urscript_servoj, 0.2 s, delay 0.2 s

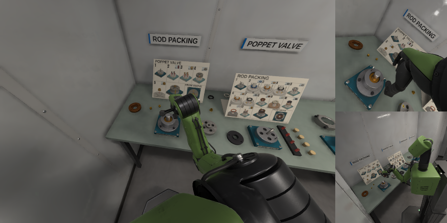R joints 17 15 141 -113 19, 464 -232 203, 18 -6 -98, 94 -30 19, 36, tips 15 12 111, 15 81 112, 6 44 74, -10 40 66. Torso joints 738. Base. Head -26 49. Camera 118 -34 641, 60 -29 -75, -44 -90 0
servoj([0.3036, 0.2562, 2.4689, -1.9740, 0.3320])
rq_move(159)
set_thumb([0.015, 0.012, 0.111])
set_index([0.015, 0.081, 0.112])
set_middle([0.006, 0.044, 0.074])
set_ring([-0.010, 0.040, 0.066])
set_torso([0.738])
set_base([0.000, 0.000, 0.0000])
set_head([-0.4513, 0.8492])

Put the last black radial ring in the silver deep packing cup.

servoj([0.3031, 0.2592, 2.4667, -1.9720, 0.3341])
set_thumb([0.014, 0.011, 0.111])
set_index([0.015, 0.082, 0.112])
set_base([0.044, -0.003, -0.1185])
